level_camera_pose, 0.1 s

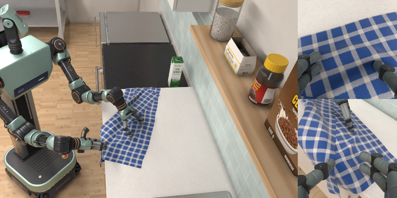R -137 1220 954, 71 52 48, 69 -35 -63, 40, tips 0 -29 145, 12 28 147, -12 28 147. L 38 1265 1105, 54 80 -28, -53 6 -85, 90, tips 0 54 146, 12 -53 147, -12 -53 147. Camera 2194, 6 68 73, 100 -9 0
R466805489571552548569465437040t500500500i500500500m500500500 L510816526554580472447506415090t500500500i500500500m500500500

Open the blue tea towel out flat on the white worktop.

R466805488571552548569465437041 L510817526554580473447507416090t500499500m500501500
